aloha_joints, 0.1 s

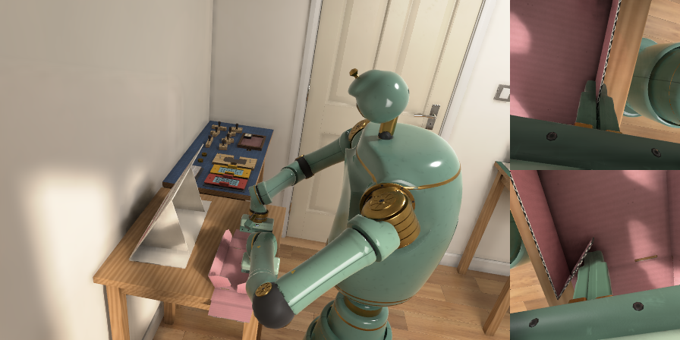R joints 46 32 -68 108 83 -102 8, 384 -92 21, 0 17 -98, 100 0 -1, 0. L joints 63 35 -96 113 76 -67 10, 345 45 19, 0 -37 -93, -100 0 0, 1. Torso joints 339. Base. Camera 291 999 910, 10 -88 -46, -98 -15 9
[1.100, 0.611, -1.671, 1.973, 1.320, -1.178, 0.182, 0.01, 0.802, 0.556, -1.191, 1.877, 1.457, -1.773, 0.132, 0.00, 0.339, 0.000, 0.000, 0.000]

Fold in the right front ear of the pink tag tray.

[1.100, 0.609, -1.671, 1.970, 1.323, -1.177, 0.179, 0.00, 0.794, 0.527, -1.217, 1.904, 1.432, -1.789, 0.195, 0.00, 0.339, 0.000, 0.000, 0.000]
